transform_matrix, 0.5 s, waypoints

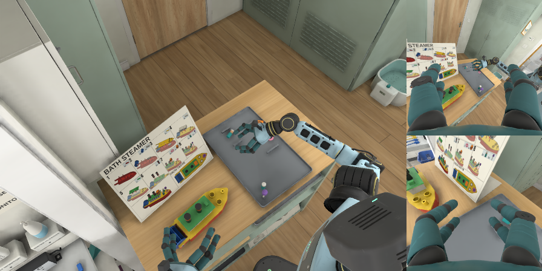R 466 -403 145, 73 41 -54, 49 -87 0, 56, tips 19 -36 131, 19 36 131, -19 36 131, -19 -36 131. L 415 73 423, 25 -95 -18, -87 -30 38, 112, tips 19 66 131, 19 -66 131, -19 -66 131, -19 66 131. Base. Camera 254 215 1241, 28 -45 -85, -89 -45 -6
right matrix: 0.471 0.492 0.732 0.466 0.267 -0.870 0.414 -0.403 0.841 0.001 -0.541 0.145; gripper: 0.056; thumb: 0.019 -0.036 0.131; index: 0.019 0.036 0.131; middle: -0.019 0.036 0.131; ring: -0.019 -0.036 0.131
left matrix: 0.415 -0.875 0.250 0.415 -0.063 -0.302 -0.951 0.073 0.907 0.379 -0.181 0.423; gripper: 0.112; thumb: 0.019 0.066 0.131; index: 0.019 -0.066 0.131; middle: -0.019 -0.066 0.131; ring: -0.019 0.066 0.131
base: 0.000 0.000 0.000

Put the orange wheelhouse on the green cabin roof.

right matrix: 0.479 0.250 0.841 0.437 0.129 -0.968 0.215 -0.592 0.868 0.005 -0.496 0.096
left matrix: 0.415 -0.875 0.250 0.415 -0.063 -0.302 -0.951 0.072 0.908 0.379 -0.180 0.423
